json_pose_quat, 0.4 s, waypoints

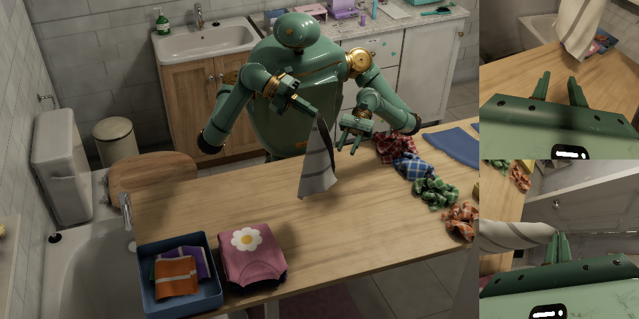R 562 -126 456, 65 66 -37, 27 26 93, 2. L 474 35 216, 61 -65 -46, -73 -68 0, 35. Base. Camera 1690 -587 1243, -77 16 -62, 26 96 -7
{"right": {"position": [0.562, -0.126, 0.456], "rotation": [0.211, 0.318, 0.765, 0.519], "gripper": 0.002}, "left": {"position": [0.474, 0.035, 0.216], "rotation": [0.207, 0.782, -0.342, 0.478], "gripper": 0.035}, "base": [0.000, 0.000, 0.000]}

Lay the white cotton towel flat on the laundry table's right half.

{"right": {"position": [0.563, -0.125, 0.456], "gripper": 0.003}, "left": {"position": [0.558, 0.047, 0.234], "rotation": [0.316, 0.653, -0.475, 0.498], "gripper": 0.032}}
